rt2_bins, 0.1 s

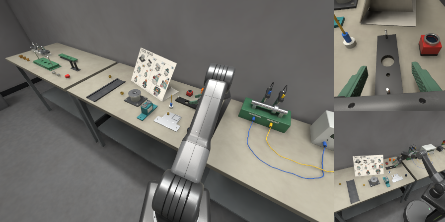R 783 -60 57, 36 74 -57, 90 -43 0, 76. Base. Camera -85 11 736, 72 11 -68, 14 -99 0

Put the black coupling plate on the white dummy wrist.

0 129 134 123 128 128 126 79 128 128 128
